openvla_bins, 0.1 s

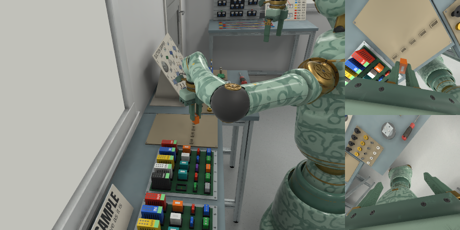R 457 -360 1126, 6 85 53, 70 -41 58, 110. L 89 5 956, 5 84 54, 89 -29 36, 17. Base. Camera 621, -6 -85 -53

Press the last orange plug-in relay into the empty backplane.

128 128 128 128 128 128 255 123 139 111 128 116 120 0 128 128 128
